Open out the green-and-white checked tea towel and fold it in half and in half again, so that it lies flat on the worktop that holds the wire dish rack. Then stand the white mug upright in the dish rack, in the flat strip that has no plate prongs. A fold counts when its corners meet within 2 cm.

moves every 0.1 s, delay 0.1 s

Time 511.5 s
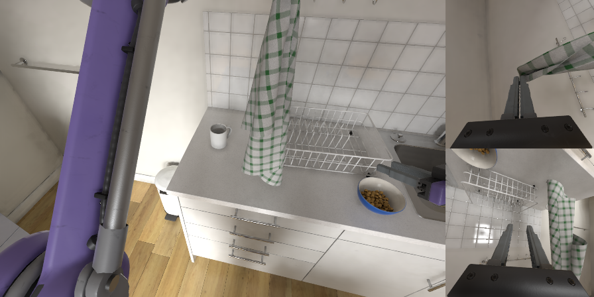C543 R604600340483543589402505479030e535555222 L525487380577469556500588548002e464556262

hold
hold
hold
hold
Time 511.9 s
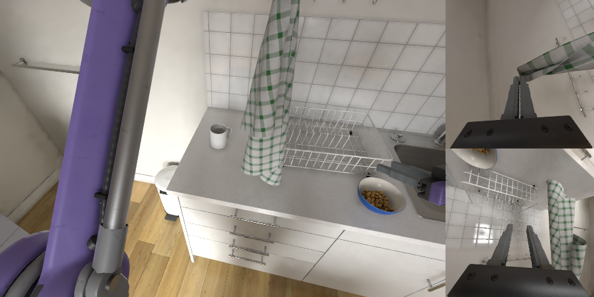C543 R604600340483543589402505479030e535555222 L525487380577469556500588548002e464556262

hold
hold
hold
hold
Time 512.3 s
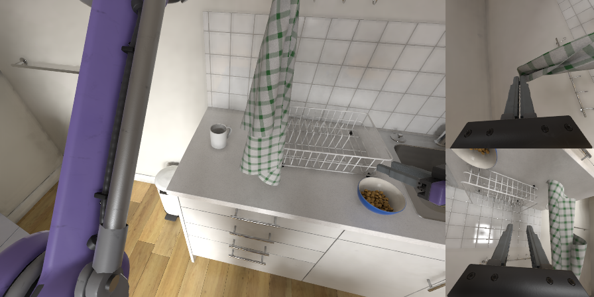C543 R604600340483543589402505479030e535555222 L525487380577469556500588548002e464556262

hold
hold
hold
hold
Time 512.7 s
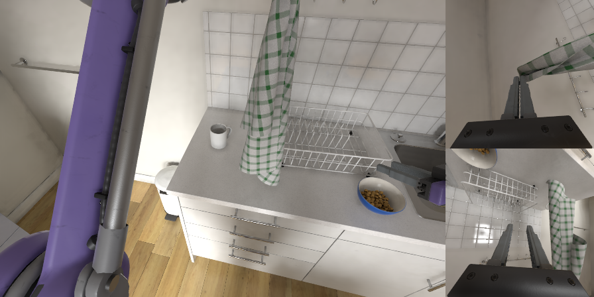C543 R604600340483543589402505479030e535555222 L525487380577469556500588548002e464556262

hold
hold
hold
hold
hold
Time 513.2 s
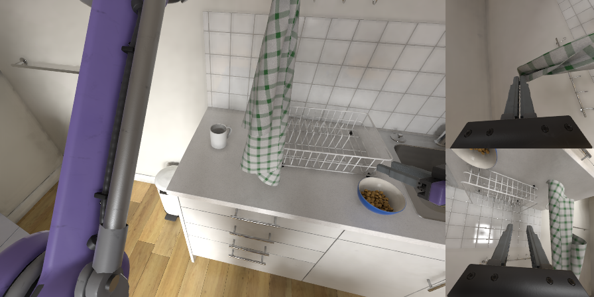C543 R604600340483543589402505479030e535555222 L525487380577469556500588548002e464556262

hold
hold
hold
hold
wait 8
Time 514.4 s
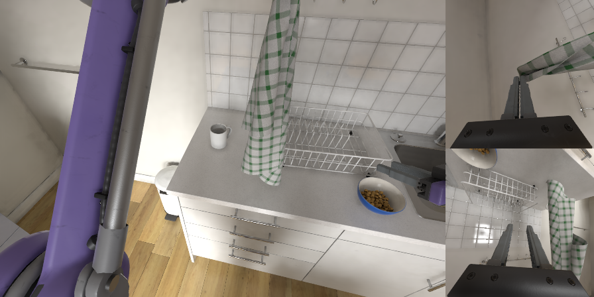C543 R604600340483543589402505479030e535555222 L525487380577469556500588548002e464556262

hold
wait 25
R498501500499501503500
R496503500498501507500 L500499500501501500500
R495505500497502510500 L500499499503501501500
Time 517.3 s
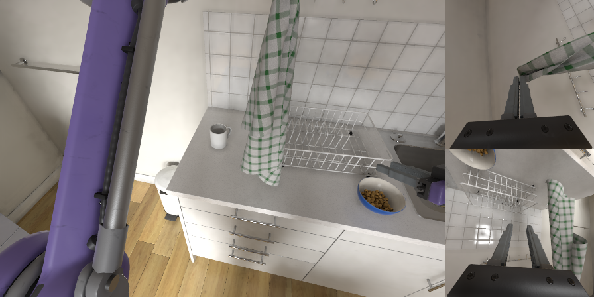C543 R603601340483544588402502480030e535555222 L526487380577469556500588548002e464556263

R495507501496503513500 L500499499503500502500
R493508500495503515500 L499499499503500502500
R493508500495503516500 L499499499504500502500
R492508500494503517500 L499499498504500502500
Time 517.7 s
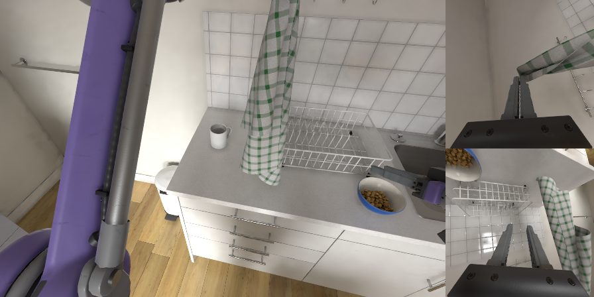C543 R600604339477545586403481485030e537555223 L525486380578469554498585552002e464557263

R492508501494503517500 L499499497503500502500
R492508501495502516500 L499499498503501502500
R493508501495502516500 L500498498504501502500
R493508501494503517500 L500498498504500502500
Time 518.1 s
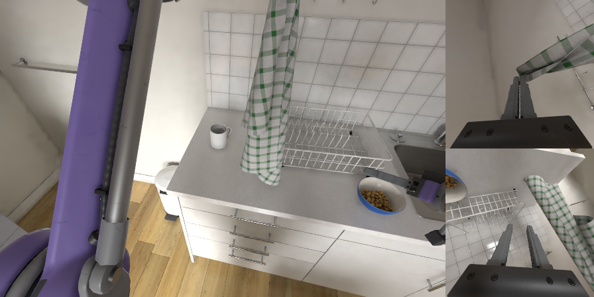C543 R596607340469546583410457491030e540555225 L525486379579469552495582556002e464557263

R492507501494503517500 L500499498504500502500
R493507500495503516500 L500499497504501502500
R493508500495503516500 L500499498504501502500
R493507501495503517500 L499499498504500502500
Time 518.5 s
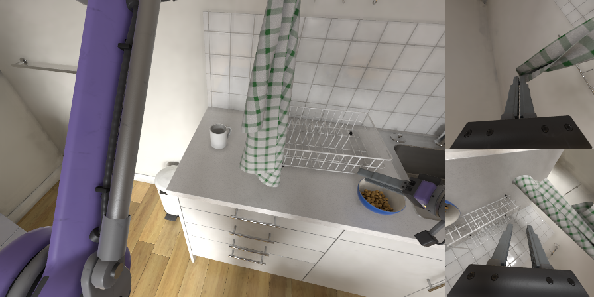C543 R592610340462544581424435500030e542555228 L525485378581469550493579561002e464557264

R493506502495503517500 L499499498504500502500
R493507501494503516500 L500499498504500502500
R492507501494503516500 L500499499503500502500
R492507501495503517500 L499500499503500502500
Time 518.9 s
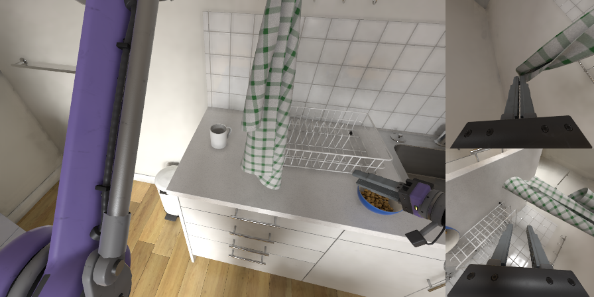C543 R589613340455541579442419509030e545555230 L524485378582469548490575565002e464557264

R492507501495503517500 L499500498504500502500
R492506502495503516500 L500499498504501502500
R492505501494503516500 L500499498504501502500
R493507501492502515500 L500499499503500502500
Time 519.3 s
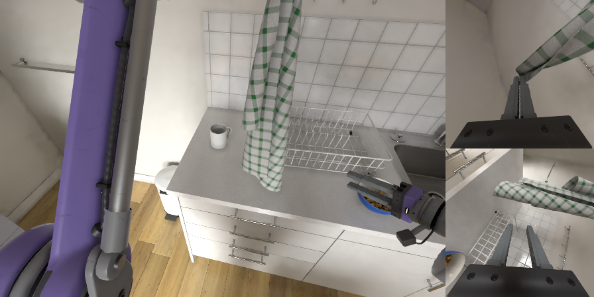C543 R584616341450535579465408519030e548555233 L524484377583469546488571569002e464557265

R494507501490501514500 L500500499503500502500
R494507500488500513500 L500500498
R493508500488500513500 L500500498502500501500
R493508500488501513500 L499499498503500501500
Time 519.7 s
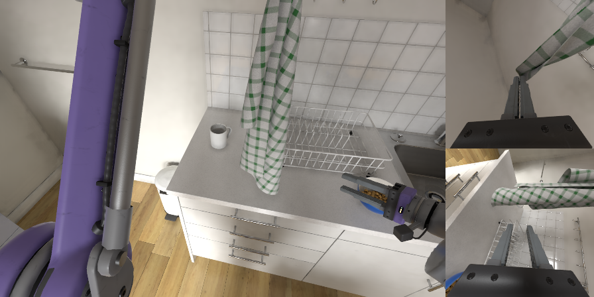C543 R581618340443537574484407534030e551555235 L524484376584470545486569571002e464557266

R493508500488501513500 L499499498503500501500
R493507501488500513500 L500500498502500501500
R493506501488500513500 L500500498502500502500
R493506501488500512500 L500500498
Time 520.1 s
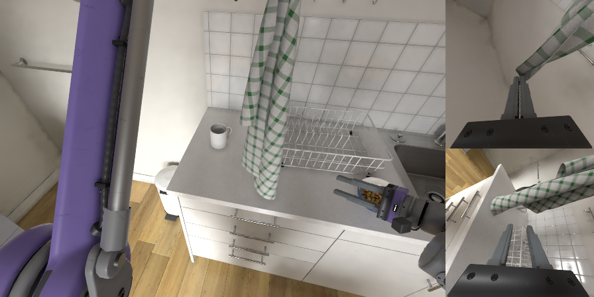C543 R578620341436538567502414551030e554556238 L524484376584470544485566574002e464557265

R493507500488500512500 L499500498502500501500
R493507500488501513500 L499500498503500501500
R493506500488501513500 L500500498503501501500
R493506500488500513500 L500499499502501501500
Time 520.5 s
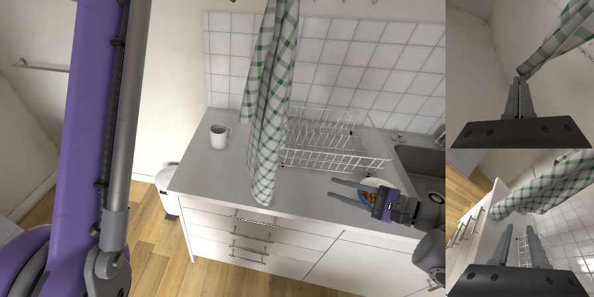C543 R576622341431537562516425564030e557556242 L524484375585470543484564576002e464557265

R493506500488500513500 L499499499502500501500
R493506501488501513500 L499500499502500501500
R493505501488501513500 L500500498502500501500
R493505500488500513500 L500500498502500502500
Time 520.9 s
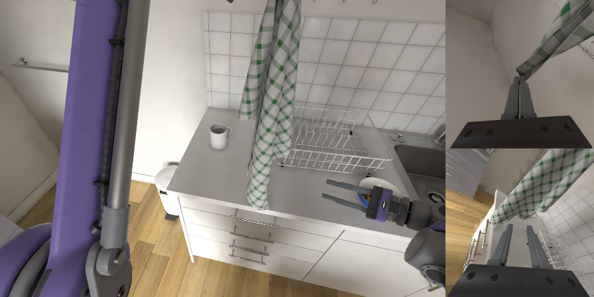C543 R572624341424533555532445577030e560558245 L523484374586470542483561578002e464557265

R494505501489500513500 L500500498503500502500
R494505501489500513500 L500500498
R494506501488501513500 L500499498502500501500
R494506501488501513500 L500499498502500501500
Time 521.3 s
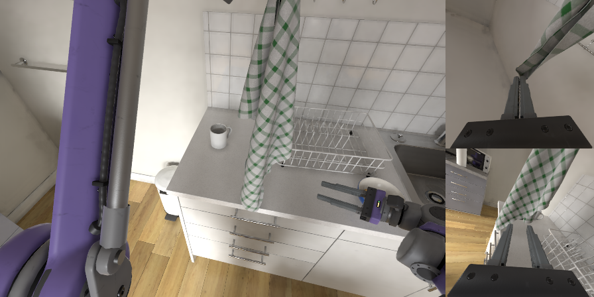C543 R570626342418527550541466585030e564559250 L523484373586471541482558579002e464557265

R494505500488500513500 L500500498502501501500
R494504500489500511500 L500500499502501501500
R496504501491500510500 L500500500502500501500
R497503500493500508500 L499500500502500501500
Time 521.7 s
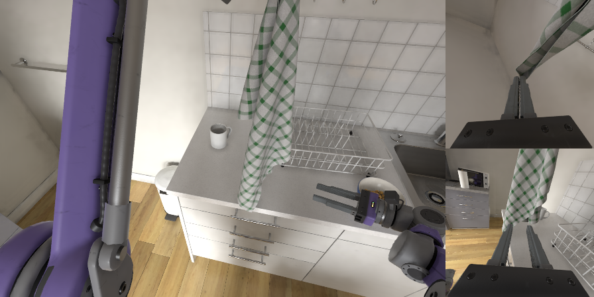C543 R568627343414521547545489588030e567561254 L523483373587472540481555581002e464557266

R498502500495500505500 L500500499
hold
R499500500
hold
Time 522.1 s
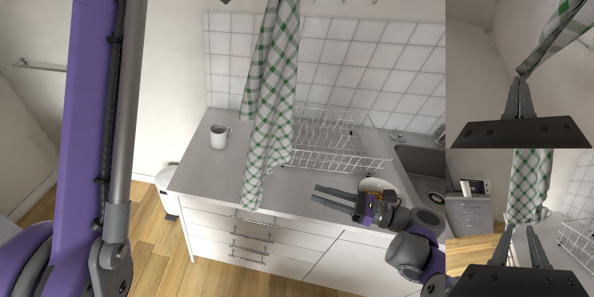C543 R567628343413518545546497589030e568562256 L523483373588472539481554582002e464557266

hold
hold
hold
hold
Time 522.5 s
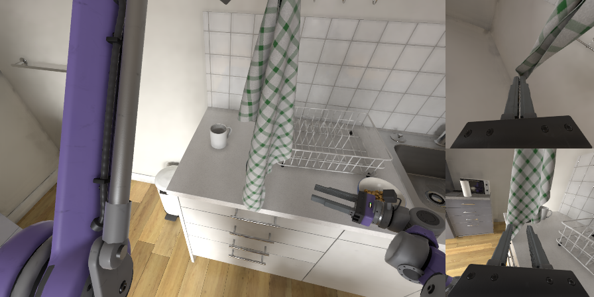C543 R567628343413518545546497589030e568562256 L523483373588472539481554582002e464557266

hold
hold
hold
hold
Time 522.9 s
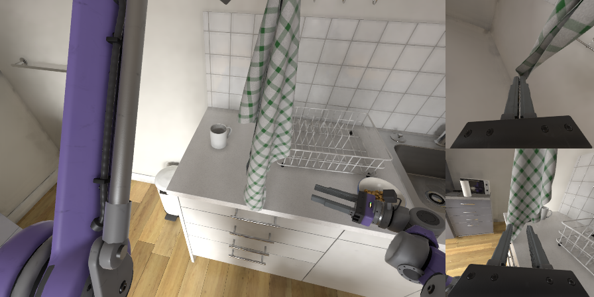C543 R567628343413518545546497589030e568562256 L523483373588472539481554582002e464557266

hold
hold
hold
hold
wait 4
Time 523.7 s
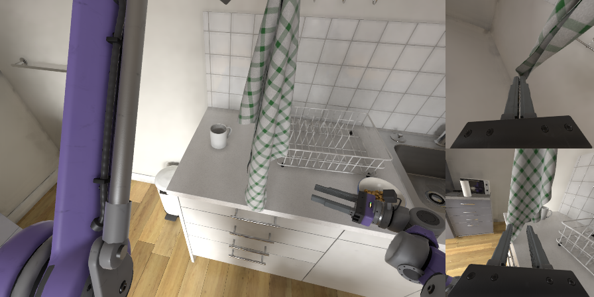C543 R567628343413518545546497589030e568562256 L523483373588472539481554582002e464557266

hold
hold
hold
hold
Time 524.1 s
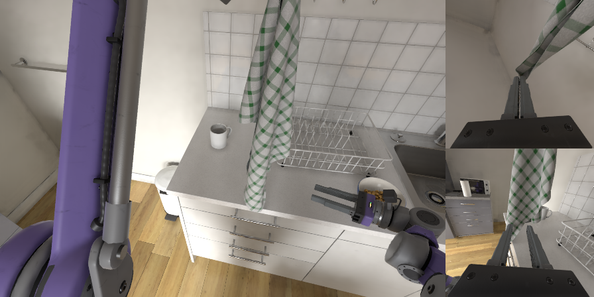C543 R567628343413518545546497589030e568562256 L523483373588472539481554582002e464557266

hold
hold
hold
hold
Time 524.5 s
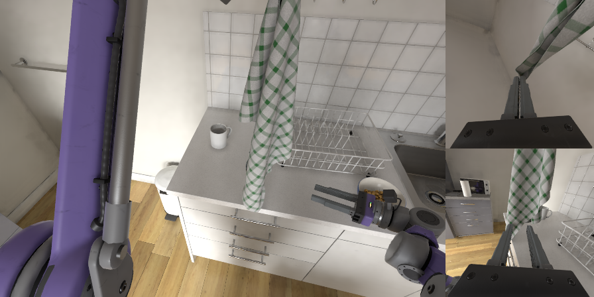C543 R567628343413518545546497589030e568562256 L523483373588472539481554582002e464557266

hold
hold
hold
hold
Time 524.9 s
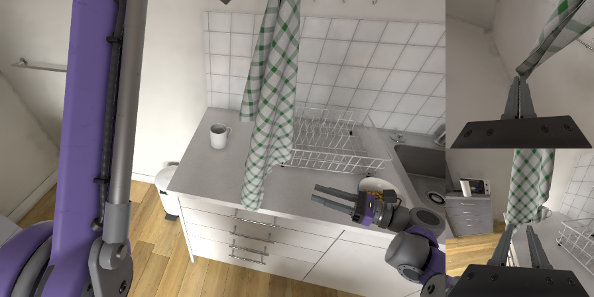C543 R567628343413518545546497589030e568562256 L523483373588472539481554582002e464557266

hold
hold
hold
hold
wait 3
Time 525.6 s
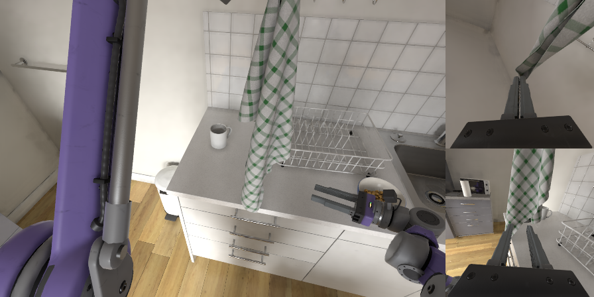C543 R567628343413518545546497589030e568562256 L523483373588472539481554582002e464557266

hold
hold
hold
hold
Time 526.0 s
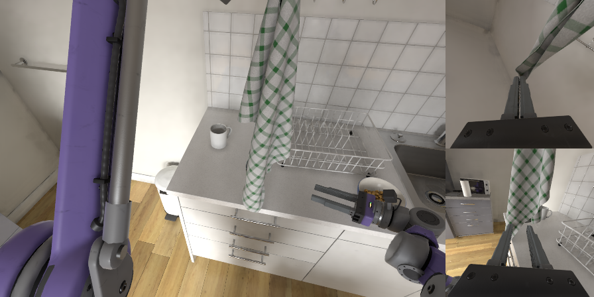C543 R567628343413518545546497589030e568562256 L523483373588472539481554582002e464557266

hold
hold
hold
hold
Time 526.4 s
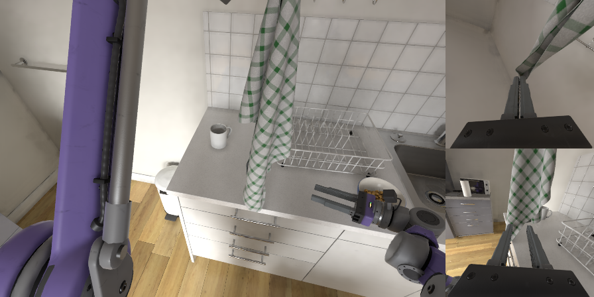C543 R567628343413518545546497589030e568562256 L523483373588472539481554582002e464557266

hold
hold
hold
hold
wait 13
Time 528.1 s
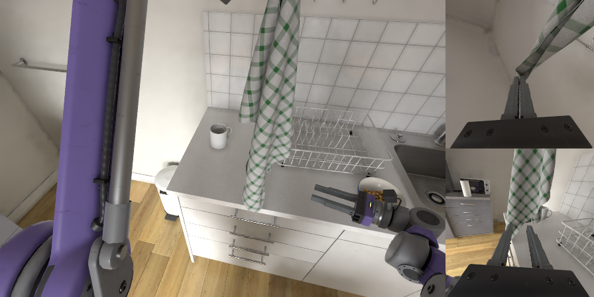C543 R567628343413518545546497589030e568562256 L523483373588472539481554582002e464557266

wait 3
R499500500500501501500
R498500500500502501500
R497501499500502500500 L501499500499500499500
R496501499500502500500 L501499501498499499500
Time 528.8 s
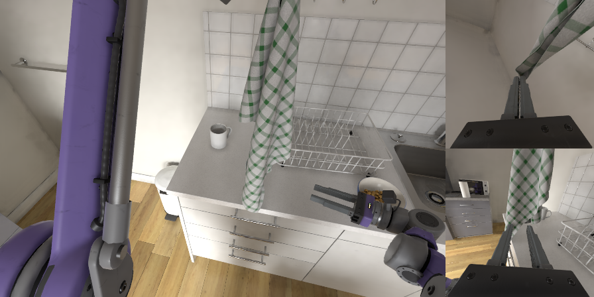C543 R567628343413517547547497588030e568562255 L523483373587472539481555582002e464557266

R496501499500503500500 L501500501498499499500
R496501499500503500500 L501500501499500499500
R496501499500503500500 L501500501499500498500
R496501500500504500500 L502500502498500498500
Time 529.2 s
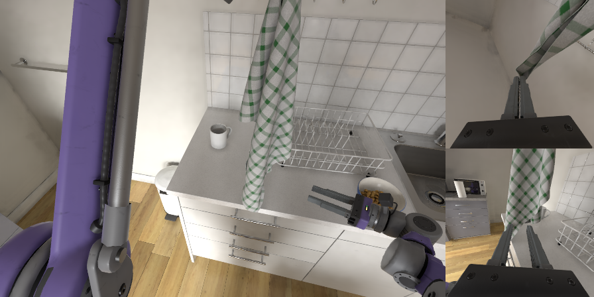C543 R565629343415517550551497586030e566561254 L524483373587471541482557580002e464557266

R496501500500504500500 L502500502498500499500
R495501499500503500500 L501500501498500499500
R495501499501503501500 L501500501498500499500
R496500499501503501500 L501499501498500499500
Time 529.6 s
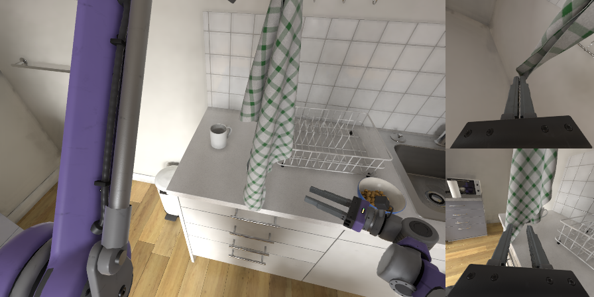C543 R563629342418517555555497583030e564560252 L524484374586471542483560578002e464557266

R496500500500503500500
R496500500500503500500 L501500501499500499500
R496500499500503500500 L501500501498500498500
R496500499500504500500 L501500501498500498500
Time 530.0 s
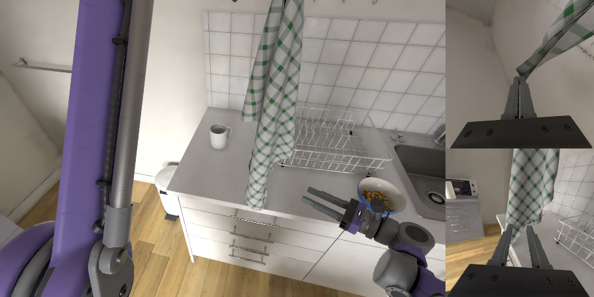C543 R561629342420516558558497581030e563559250 L525484374586471542483562577002e464557266

R496501499500504500500 L501500501498499499500
R496501499500503500500 L501500501498499499500
R496501499501503500500 L502500501498500499500
R496501499501503501500 L502500501498500499500
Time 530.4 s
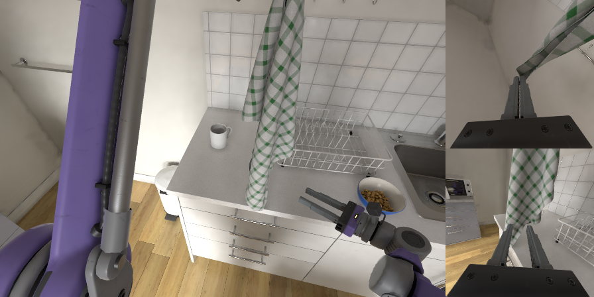C543 R559629342424516563563497578030e561558248 L525484375585470544484565574002e464557265

R495501499500503501500 L502500501498500498500
R495501499500503500500 L501500501498500498500
R496501499500503500500 L501500501
R496501500500504500500 L501500501498500499500
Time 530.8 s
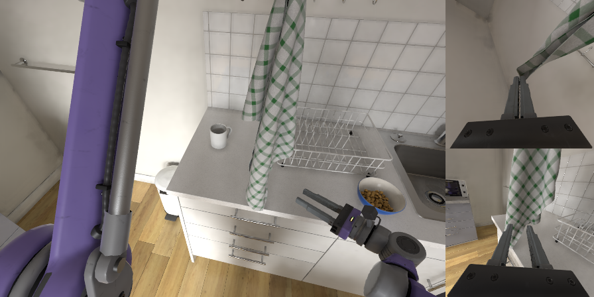C543 R557630341427515566567497575030e559558247 L526484375584470545486567572002e464557265

R496501500500504500500 L501500502498500499500
R496500499500503500500 L501500501498500499500
R496501499500503500500 L501500501498500498500
R496501499500503500500 L501500501498500498500
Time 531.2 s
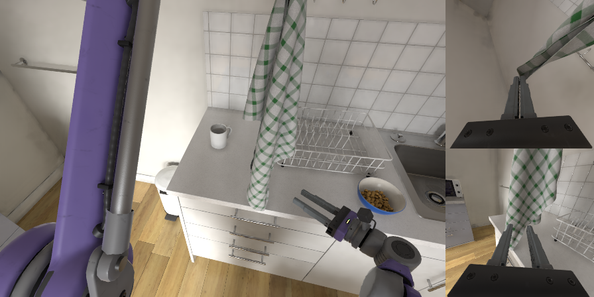C543 R556630341430515570570497571030e557557245 L527484376584470546487570570002e464557265

R496501499500503501500 L501500501
R497500500 L501499501499500499500
R497500500501502500500 L501499501498500499500
L501500501
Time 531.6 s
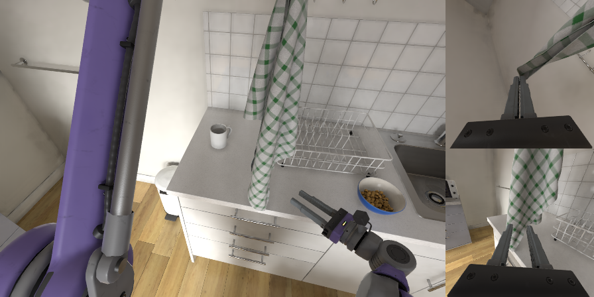C543 R554630341432514572573498568030e556557244 L527484376583469546488571569002e464557265

R499501499500501500500
hold
R500500500
hold
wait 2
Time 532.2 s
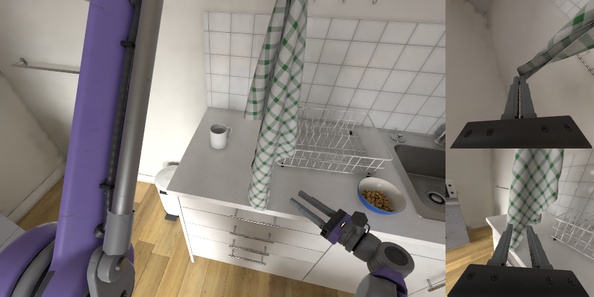C543 R554631341434514573574497567030e556557243 L527484376583469547488572568002e465557265

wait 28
L500501500
L500502500
L500503500
L500504500
L500505499
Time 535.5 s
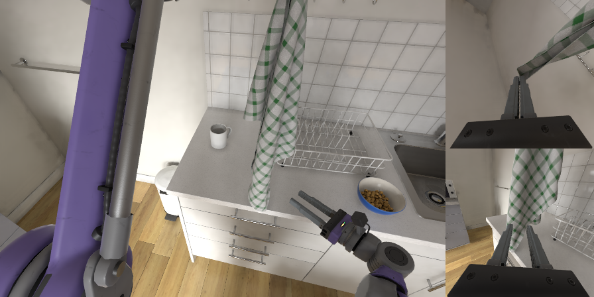C543 R554631341434514573574497567030e556557243 L527485376583469547488572568002e464557264

L500506500
L500506500
L500505500
L500503500
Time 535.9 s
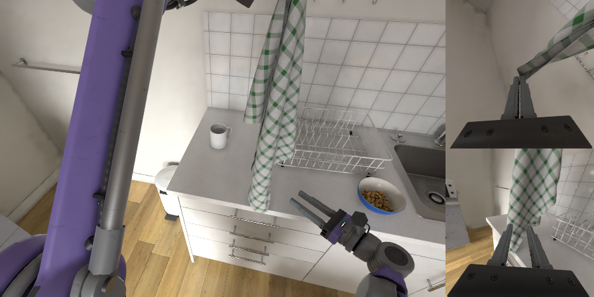C543 R554631341434514573574497567030e556557243 L527487376583469547488572568002e464556261

L500502500
hold
hold
hold
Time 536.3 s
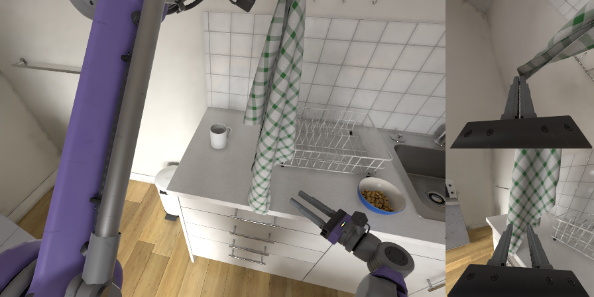C543 R554631341434514573574497567030e556557243 L527489376583469547488572568002e463556260

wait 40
R498500499500500497500
R497501498501500493500
R495501497502500489500
R494502497502501486500
R493503496502501485500
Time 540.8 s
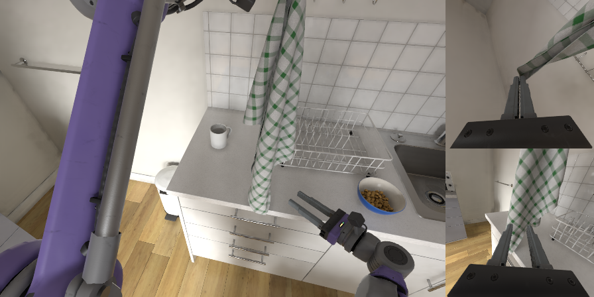C543 R552631340435519574573489567030e553556239 L527489376583469547488572568002e463556260

R493503496502501484500
R493502497503501483500
R492502497503500482500
R492502497502500482500
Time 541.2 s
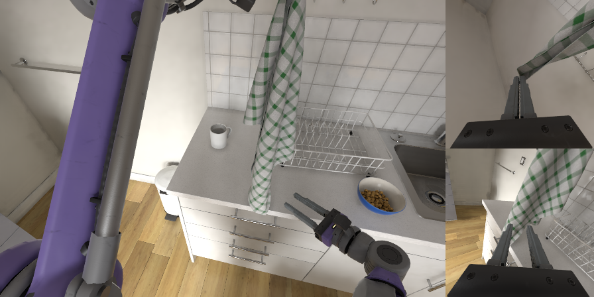C543 R548632338442531576569469565030e546555229 L527489376583469547488572568002e463556260

R492502497502501483500
R492502498503501483500
R492501498503501483500
R493501499503501483500
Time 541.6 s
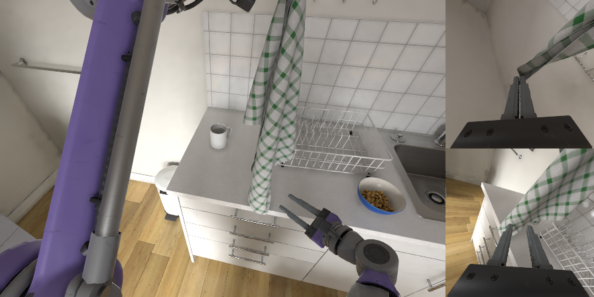C543 R544634337452542577559450564030e540555216 L527489376583469547488572568002e464556260

R493502499502501483500
R493503499502501483500
R492503499503501483500
R492502500503499484500
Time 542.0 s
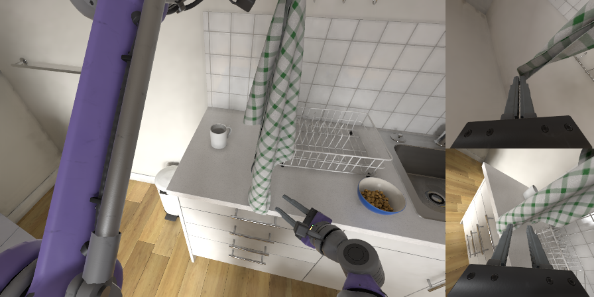C543 R541635337465550580544434561030e539558204 L527489376583469547488572568002e463556260

R491501500502497484503
R491501500501497483500
R490500501501496483500
R490500501502496484495
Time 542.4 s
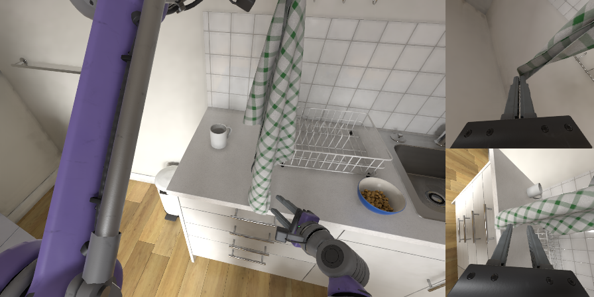C543 R537637336476554581524423559033e543560197 L527489376583469547488572568002e463556260

R490501501502496484494
R489501500501496483500
R489501501501496483500
R489501501501495483500
